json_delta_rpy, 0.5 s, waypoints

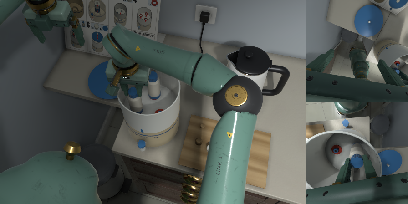R 475 -24 241, 0 0 -100, 1 100 0, 29. L 560 189 353, 0 0 -100, 0 -100 0, 110. Camera 60 -184 919, 49 12 -86, 14 -99 -6

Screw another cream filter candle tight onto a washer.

{"right": {"position": {"x": -0.4, "y": 0.4, "z": -1.6}, "rotation": {"roll": 0.0, "pitch": 0.0, "yaw": -21.4}, "grip": 0.00}, "left": {"position": {"x": -0.1, "y": 0.4, "z": -0.1}}}
